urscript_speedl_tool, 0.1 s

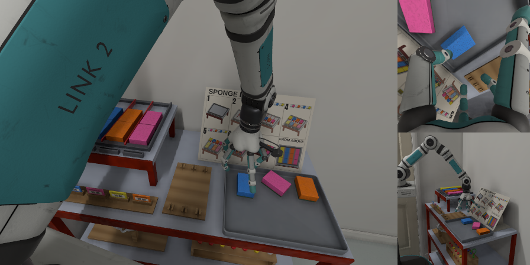R 161 475 443, -1 100 0, -99 -1 16, 80, tips 0 -48 147, 109 -36 133, 28 39 147, -28 39 147, -112 -36 130. Base. Camera 596, 3 62 78, 100 -5 0

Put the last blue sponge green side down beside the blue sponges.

speedl(in_tool([0.025, -0.081, 0.110, 0.00, 0.00, 0.00]), a=5)
rq_move(126)
set_thumb([0.000, 0.000, 0.000])
set_index([0.000, 0.000, 0.000])
set_middle([0.000, 0.000, 0.000])
set_ring([0.000, 0.000, 0.000])
set_little([0.000, 0.000, 0.000])
set_base([0.000, 0.000, 0.00])
